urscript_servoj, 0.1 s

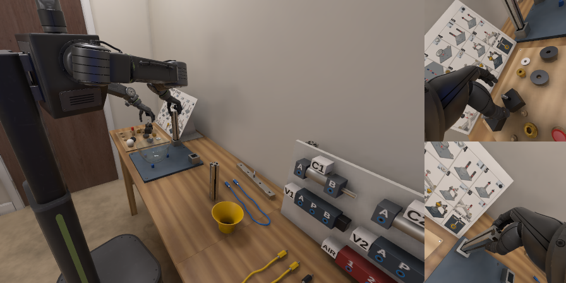R joints 80 -3 -104 75 47 -79 102, 546 95 202, -1 0 -100, 97 -24 -1, 25, tips 11 19 105, 19 56 105, 5 57 105, -9 36 47, -19 35 43. L joints 45 60 -71 69 112 -37 -59, 525 381 89, 0 0 -100, -73 69 0, 60, tips 13 -3 105, 20 -76 106, 5 -76 106, -8 -34 55, -18 -33 50. Torso joints 849. Base. Camera -139 -853 590, 65 62 -44, 69 -72 2
servoj([1.4009, -0.0479, -1.8177, 1.3107, 0.8139, -1.3871, 1.7859]) # right
rq_move(177) # right
set_thumb([0.011, 0.019, 0.105]) # right
set_index([0.019, 0.056, 0.105]) # right
set_middle([0.005, 0.057, 0.105]) # right
set_ring([-0.009, 0.036, 0.047]) # right
set_little([-0.019, 0.035, 0.043]) # right
servoj([0.7862, 1.0556, -1.2333, 1.2096, 1.9515, -0.6462, -1.0253]) # left
rq_move(64) # left
set_thumb([0.013, -0.003, 0.105]) # left
set_index([0.020, -0.076, 0.106]) # left
set_middle([0.005, -0.076, 0.106]) # left
set_ring([-0.008, -0.034, 0.055]) # left
set_little([-0.018, -0.033, 0.050]) # left
set_torso([0.849])
set_base([0.000, 0.000, 0.0000])

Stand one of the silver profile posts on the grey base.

servoj([1.3587, -0.0480, -1.7895, 1.2891, 0.7747, -1.3902, 1.7658]) # right
rq_move(225) # right
set_thumb([0.014, 0.043, 0.098]) # right
set_index([0.018, 0.044, 0.101]) # right
set_middle([0.004, 0.045, 0.101]) # right
set_little([-0.018, 0.035, 0.043]) # right
servoj([0.7844, 1.0537, -1.2327, 1.2069, 1.9528, -0.6453, -1.0282]) # left
set_thumb([0.013, -0.002, 0.105]) # left
set_little([-0.017, -0.033, 0.050]) # left
set_torso([0.850])
